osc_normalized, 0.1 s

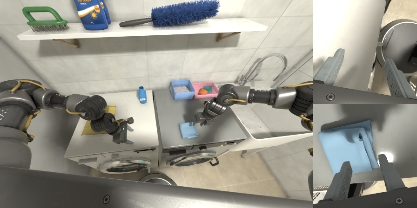R 490 -238 387, 2 15 -99, 20 -97 -14, 44. L 357 173 426, 13 -36 -93, -98 -20 -7, 64. Base. Head 5 50. Camera 127 7 1005, 64 6 -77, 9 -100 0

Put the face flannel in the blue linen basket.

[0.000, 0.009, 0.000, -0.007, -0.001, 0.000, 0.20, 0.000, 0.000, 0.000, 0.000, 0.000, 0.000, -0.17, 0.000, 0.000, 0.000, 0.000, 0.000]
